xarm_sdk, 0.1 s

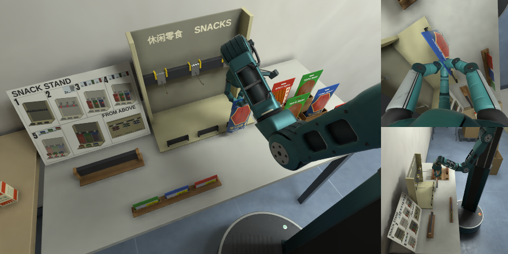R 264 -368 199, 0 0 -100, 48 88 0, 0, tips 0 -6 151, 8 5 151, -5 3 151. Base. Camera 329 202 765, 11 -61 -79, -99 -14 -3
arm.set_servo_cartesian([264.4, -368.0, 199.1, 180.0, 0.1, 151.5])
arm.set_gripper_position(0)
arm.move_thumb(0.0, -6.1, 151.0)
arm.move_index(8.1, 4.7, 150.9)
arm.move_middle(-5.0, 2.9, 151.0)
base.move(0.0, 0.0, 0.0)

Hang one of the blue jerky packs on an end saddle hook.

arm.set_servo_cartesian([264.0, -367.9, 215.8, 180.0, 0.2, 151.5])
arm.set_gripper_position(208)
arm.move_thumb(0.0, 20.2, 131.8)
arm.move_index(-23.9, -14.2, 121.8)
arm.move_middle(27.1, -15.6, 120.0)
base.move(-0.1, 0.0, 0.0)
